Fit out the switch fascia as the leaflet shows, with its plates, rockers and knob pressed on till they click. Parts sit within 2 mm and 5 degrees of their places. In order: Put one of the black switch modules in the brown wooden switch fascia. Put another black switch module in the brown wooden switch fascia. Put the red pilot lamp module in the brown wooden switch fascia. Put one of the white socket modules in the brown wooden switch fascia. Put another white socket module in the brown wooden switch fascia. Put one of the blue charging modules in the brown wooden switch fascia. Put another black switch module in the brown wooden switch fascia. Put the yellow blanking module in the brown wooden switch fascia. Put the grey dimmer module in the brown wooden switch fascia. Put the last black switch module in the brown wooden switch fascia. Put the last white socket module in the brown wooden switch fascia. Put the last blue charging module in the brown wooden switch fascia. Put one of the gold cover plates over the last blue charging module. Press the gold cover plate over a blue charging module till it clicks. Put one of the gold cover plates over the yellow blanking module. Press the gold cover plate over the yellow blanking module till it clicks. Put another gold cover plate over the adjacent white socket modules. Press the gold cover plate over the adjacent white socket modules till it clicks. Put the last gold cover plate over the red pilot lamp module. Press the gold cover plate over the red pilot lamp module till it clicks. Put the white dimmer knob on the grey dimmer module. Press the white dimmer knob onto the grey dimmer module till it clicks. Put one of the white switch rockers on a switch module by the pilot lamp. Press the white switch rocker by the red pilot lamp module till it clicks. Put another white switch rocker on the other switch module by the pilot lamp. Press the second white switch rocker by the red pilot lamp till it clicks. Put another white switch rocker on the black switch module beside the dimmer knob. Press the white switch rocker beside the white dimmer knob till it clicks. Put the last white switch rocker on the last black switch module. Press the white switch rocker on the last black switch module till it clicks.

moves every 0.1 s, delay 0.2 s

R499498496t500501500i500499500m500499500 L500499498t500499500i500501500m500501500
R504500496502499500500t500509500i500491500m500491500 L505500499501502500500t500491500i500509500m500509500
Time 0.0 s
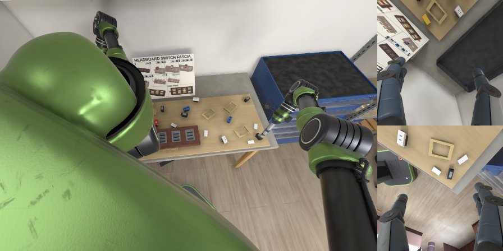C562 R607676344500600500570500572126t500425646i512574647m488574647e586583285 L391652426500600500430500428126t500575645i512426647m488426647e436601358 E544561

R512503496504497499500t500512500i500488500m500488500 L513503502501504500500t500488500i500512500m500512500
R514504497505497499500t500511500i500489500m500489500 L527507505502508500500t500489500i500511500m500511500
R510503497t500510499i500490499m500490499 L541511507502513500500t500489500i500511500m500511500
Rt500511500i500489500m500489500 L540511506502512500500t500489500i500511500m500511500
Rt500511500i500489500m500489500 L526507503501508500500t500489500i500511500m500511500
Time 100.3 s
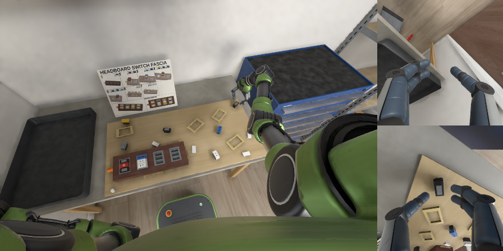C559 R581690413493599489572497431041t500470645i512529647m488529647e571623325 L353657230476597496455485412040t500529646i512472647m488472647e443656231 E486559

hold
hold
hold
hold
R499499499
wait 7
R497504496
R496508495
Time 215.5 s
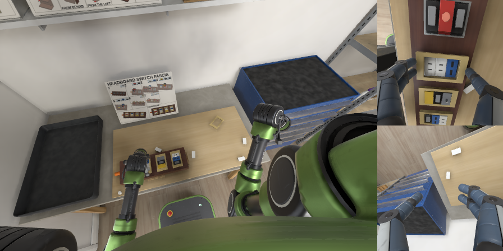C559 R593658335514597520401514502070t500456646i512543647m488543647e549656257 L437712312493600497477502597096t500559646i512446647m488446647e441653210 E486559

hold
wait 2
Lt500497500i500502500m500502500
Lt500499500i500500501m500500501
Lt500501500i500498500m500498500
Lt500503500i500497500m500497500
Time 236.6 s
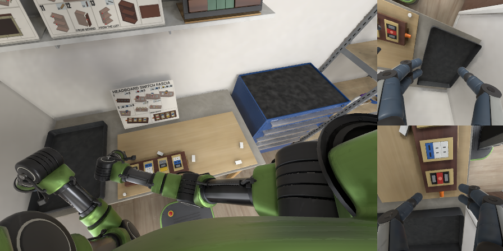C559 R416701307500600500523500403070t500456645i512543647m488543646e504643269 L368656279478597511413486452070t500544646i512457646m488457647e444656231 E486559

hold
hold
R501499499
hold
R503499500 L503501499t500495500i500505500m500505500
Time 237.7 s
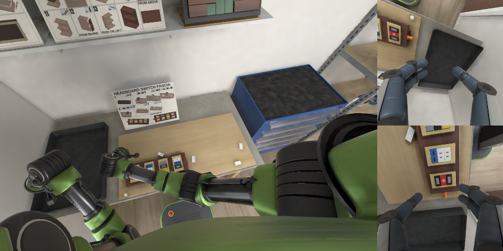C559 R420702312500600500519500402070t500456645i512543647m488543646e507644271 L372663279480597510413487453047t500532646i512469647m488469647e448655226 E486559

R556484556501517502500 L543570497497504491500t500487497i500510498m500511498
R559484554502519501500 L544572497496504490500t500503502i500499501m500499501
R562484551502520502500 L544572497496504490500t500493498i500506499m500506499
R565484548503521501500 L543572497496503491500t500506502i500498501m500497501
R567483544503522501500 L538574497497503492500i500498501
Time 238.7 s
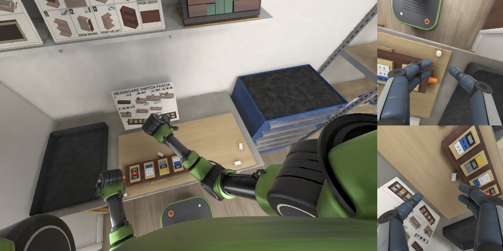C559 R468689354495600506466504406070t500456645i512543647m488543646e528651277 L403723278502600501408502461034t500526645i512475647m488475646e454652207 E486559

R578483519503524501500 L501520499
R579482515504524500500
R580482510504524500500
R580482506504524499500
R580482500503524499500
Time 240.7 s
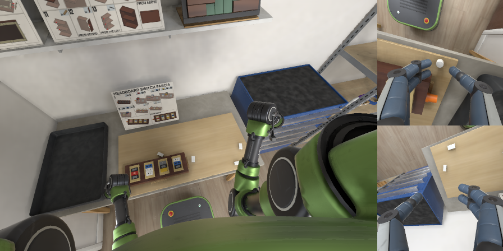C559 R589658338513597520401514500070t500456645i512543647m488543646e549656258 L403738278503600501408503461034t500526646i512475647m488475646e452653210 E486559

hold
R500499499500500500500
hold
hold
R500500499
hold
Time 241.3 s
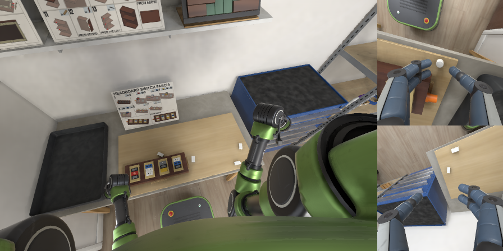C559 R593657335515597520401515502070t500456645i512543647m488543646e549656257 L403738278503600501408503461034t500526646i512475647m488475646e452653210 E486559

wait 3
L499506499
L499512500
L499517500
L500516500
L500512499
hold
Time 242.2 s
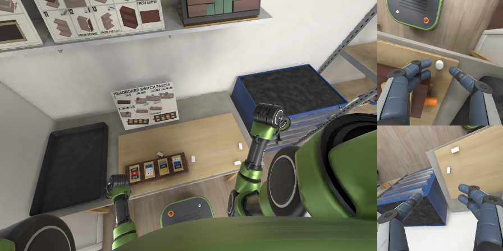C559 R593657335515597520401515502070t500456645i512543647m488543646e549656257 L403741278503600501408503461034t500526646i512475647m488475646e452653211 E486559

hold
hold
hold
Lt500495500i500505500m500505500
hold
Lt500495500i500505500
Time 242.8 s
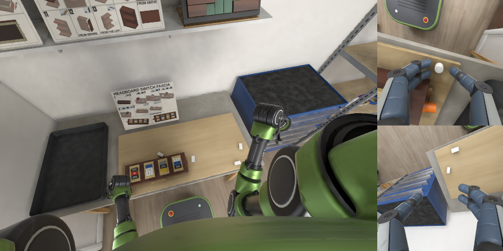C559 R593657335515597520401515502070t500456645i512543647m488543646e549656257 L403744278503600501408503461034t500526646i512475647m488475646e451653212 E486559

Lt500495500i500505500m500505500
Lt500495500i500505500m500505500
Lt500495500i500505500
Lt500495500i500505500m500505500
Lt500495500i500505500m500505500
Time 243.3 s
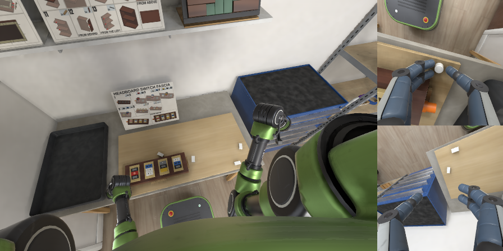C559 R593657335515597520401515502070t500456645i512543647m488543646e549656257 L403744278503600501408503461020t500519646i512482647m488482646e451653212 E486559

Lt500495500i500505500m500505500
Lt500499500i500501500m500505500
Lt500497499i500502499m500501499
Lt500494497i500505498m500503498
Li500504498
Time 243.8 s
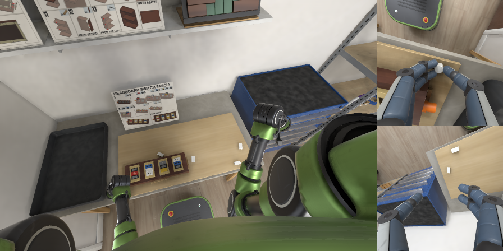C559 R593657335515597520401515502070t500456645i512543647m488543646e549656257 L403744278503600501408503461010t500514646i512487647m488487647e451653212 E486559

Lt500495498m500503499
hold
Li500504499m500504499
L500498499
L500492499
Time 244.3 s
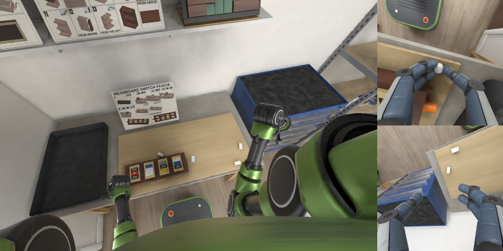C559 R593657335515597520401515502070t500456645i512543647m488543646e549656257 L403744278503600501408503461009t500513645i512487647m488487646e451653212 E486559

L500484499i500505499
L501471501500501500500
L504461502500502500500i500505498
L512459509
L521464517500502500500t500495499i500505498m500505499
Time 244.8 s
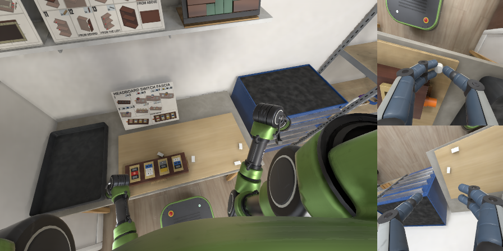C559 R593657335515597520401515502070t500456645i512543647m488543646e549656257 L403740278503600501408503461009t500513645i512487647m488487647e452653211 E486559

L534476528500503500500t500495498
L545487537500504500500
L553495544500505499500t500494498m500504498
L557499548500506499500
L559500550500506499500
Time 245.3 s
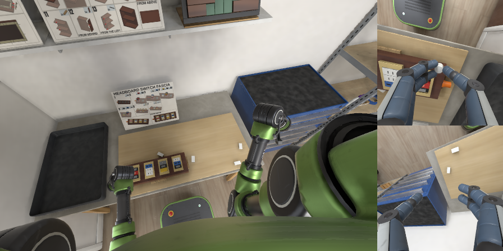C559 R593657335515597520401515502070t500456645i512543647m488543646e549656257 L413727286502600501406502465009t500513645i512487647m488487647e447653210 E486559

L560500551500505499500
L560500550500505499500
L559500549500505499500
L554500544500504499500
L546500538500503499500
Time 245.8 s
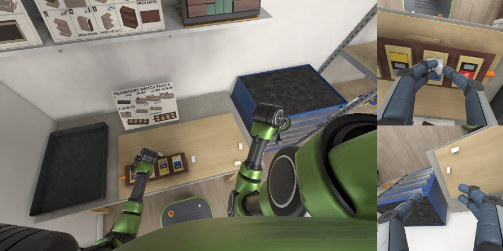C559 R593657335515597520401515502070t500456645i512543647m488543646e549656256 L438726307502600501404502472009t500513645i512487647m488487646e441656227 E486559

L534502528
L523504519
L513504509
hold
L501500500
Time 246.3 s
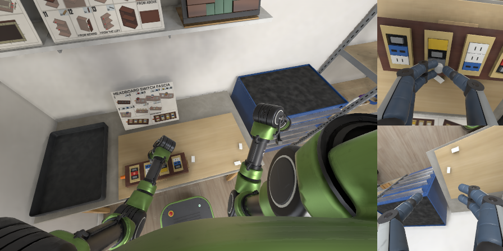C559 R593657335515597520401515502070t500456645i512543647m488543646e549656256 L456727322502600500403502476008t500513645i512487647m488487646e446655245 E486559

hold
hold
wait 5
L499502499
L498504498
L497505498
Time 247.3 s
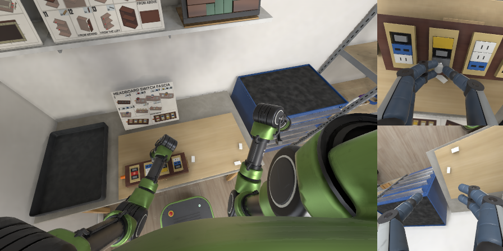C559 R593657335515597520401515502070t500456645i512543647m488543646e549656256 L457728323503600500403503476008t500513645i512487647m488487646e447654247 E486559

L498506498
L498506499
L499506499
L499506499
L500506499
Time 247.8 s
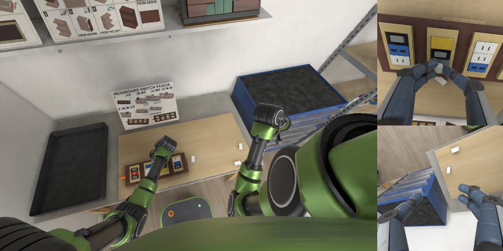C559 R593657335515597520401515502070t500456645i512543647m488543646e549656256 L457730323503600500403503476008t500513645i512487647m488487646e447654247 E486559

L500504499
L500502499
hold
hold
hold
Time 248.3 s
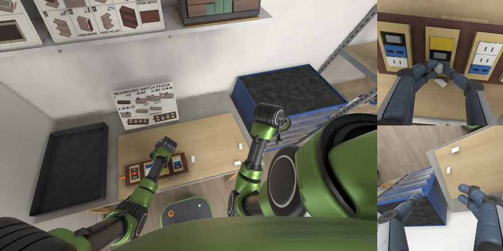C559 R593657335515597520401515502070t500456645i512543647m488543646e549656256 L457732323503600500403503476008t500513645i512487647m488487646e447654247 E486559

Lt500497499i500503499m500502499
Lt500501500i500501500m500501500
Lt500502500i500498500m500499500
Lt500503500i500497500m500497500
Lt500503500i500496500m500496500
Lt500508500i500492500m500491500
Lt500510500i500490500m500490500
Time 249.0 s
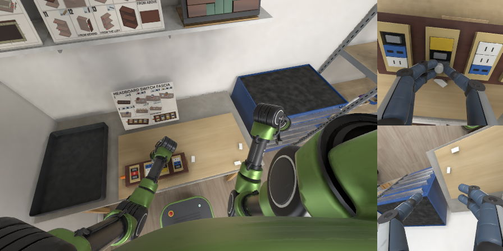C559 R593657335515597520401515502070t500456645i512543647m488543646e549656256 L457732323503600500403503476012t500515646i512486647m488486647e447654247 E486559

hold
Lm500496500
hold
L500497499501500499500
L500491499
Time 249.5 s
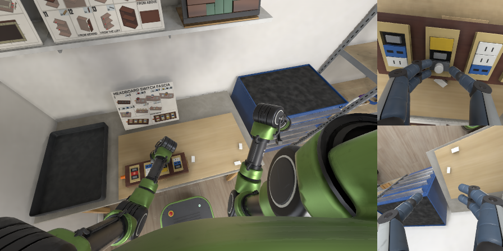C559 R593657335515597520401515502070t500456645i512543647m488543646e549656256 L457732323503600500403503476033t500526646i512476647m488475647e447654247 E486559

L501487499501501498500
L503487500501501498500
L508490501501501497500
L514494503501500496500
L517497504501500495500
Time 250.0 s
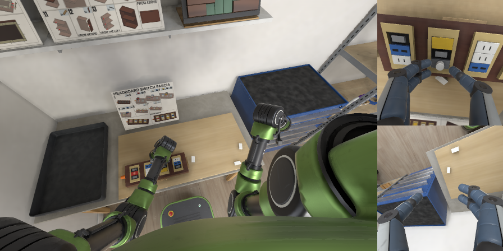C559 R593657335515597520401515502070t500456645i512543647m488543646e549656256 L457729323504600501403505477034t500526646i512475647m488475647e446655246 E486559

L516501504501500496500
L511504502
L506506500
L502506500
L500506499
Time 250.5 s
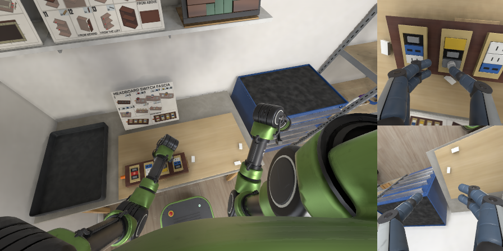C559 R593657335515597520401515502070t500456645i512543647m488543646e549656256 L463728325510600503403510477034t500526646i512475647m488475647e447654247 E486559

L500506499
hold
hold
hold
L504499500t500511501i500491500m500491500
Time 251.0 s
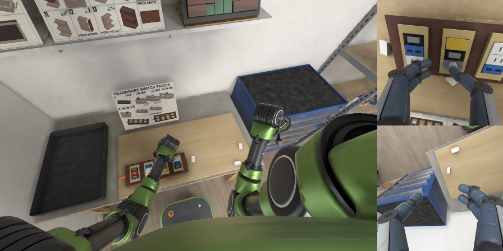C559 R593657335515597520401515502070t500456645i512543647m488543646e549656257 L464730325509600503403509477033t500526645i512475647m488475647e448654249 E486559

L509493501500502498500t500515501i500490500m500489500
L521491503500511499500t500516501
L532490505500522500500t500509500
L541493506500536502500t500500499
L545496507501546502500t500496500
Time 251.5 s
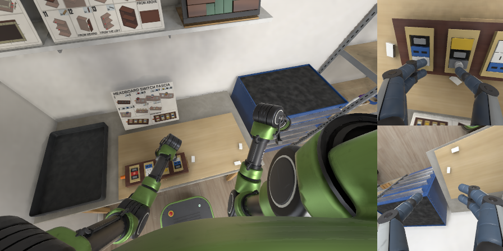C559 R593657335515597520401515502070t500456645i512543647m488543646e549656256 L468728326510600502402510484057t500540646i512466647m488466647e448654248 E486559

L546498507501552503500t500496500
L544499507501554503500
L543500506502555503500
L542500506502556502500
L542503506503556501500
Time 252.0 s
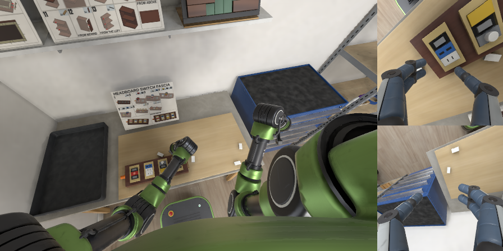C559 R593657335515597520401515502070t500456645i512543647m488543646e549656256 L487727329505600497414506550055t500537646i512465647m488465647e453653250 E486559

L541507506503555501500
L535516505503550500500
L527524504503543500500
L516528502503532499500
L507526500502521499500
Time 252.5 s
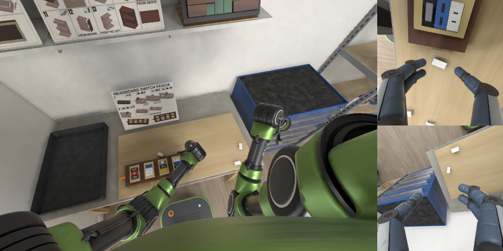C559 R593657335515597520401515502070t500456645i512543647m488543646e549656256 L504730332499600498475502597055t500537646i512465647m488465647e456653250 E486559

L501517499501511498500
hold
hold
hold
L499500499
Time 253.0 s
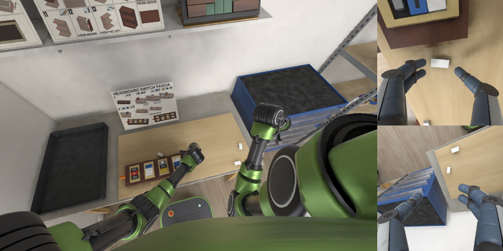C559 R593657335515597520401515502070t500456645i512543647m488543646e549656256 L507738332500600500500500600055t500537646i512465647m488464647e457652251 E486559

hold
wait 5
L500503499
L501507499501501500500
L501509499
L501510499
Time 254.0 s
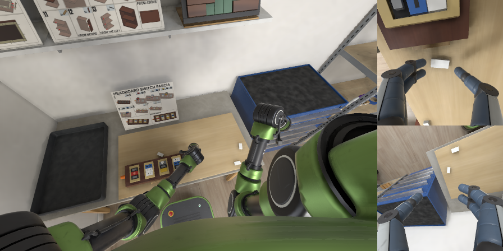C559 R593657335515597520401515502070t500456645i512543647m488543646e549656256 L507739333500600500500500600055t500537646i512465647m488464647e457652251 E486559

L500511499
L500513499500500500500
L499510499
hold
hold
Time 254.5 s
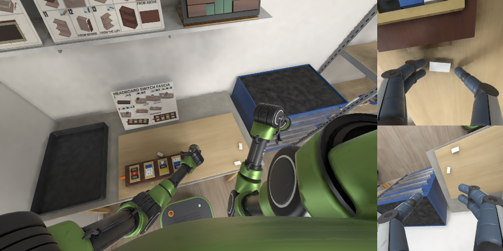C559 R593657335515597520401515502070t500456645i512543647m488543646e549656256 L507744333500600500501500600055t500537646i512465647m488464647e458652253 E486559

hold
Lt500496500i500504500m500504500
Lt500495500i500505500m500505500
Lt500495500m500505500
Lt500495500i500505500m500505500
Lt500495500i500505500m500505500
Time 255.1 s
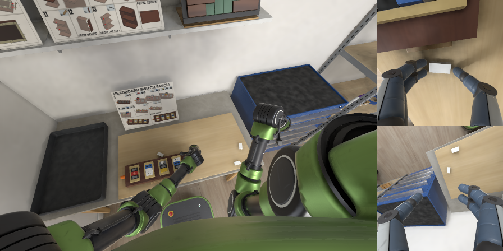C559 R593657335515597520401515502070t500456645i512543647m488543646e549656256 L507745333500600500501500600049t500534646i512467647m488468647e459652254 E486559

Lt500495500i500505500m500505500
Lt500495500i500505500m500505500
Lt500498500i500505500m500501500
Li500501500
Lt500495499i500503499m500503499
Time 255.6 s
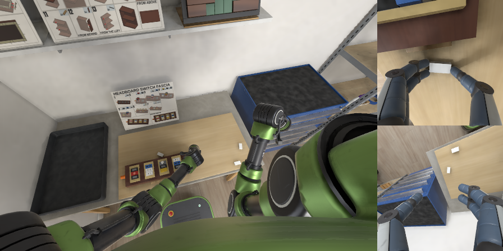C559 R593657335515597520401515502070t500456645i512543647m488543646e549656256 L507745333500600500501500600039t500529646i512472647m488473647e459652253 E486559

Lt500493498i500504499m500505499
L500496498
L500489498m500505499
L499477499500497500500i500505499
L497464498500493500500
L490458496500488500500
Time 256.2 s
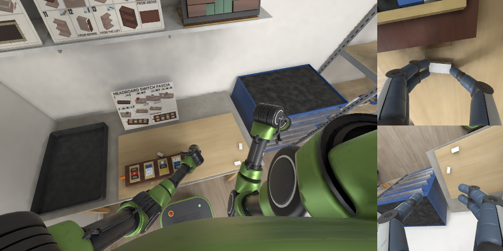C559 R593657335515597520401515502070t500456645i512543647m488543646e549656256 L507744332500600500501500600038t500527645i512472647m488473647e458652253 E486559

L480460492500483500500
L464469487500478500500
L449481482500472500500
L437491478500466500500
L430497475500461501500
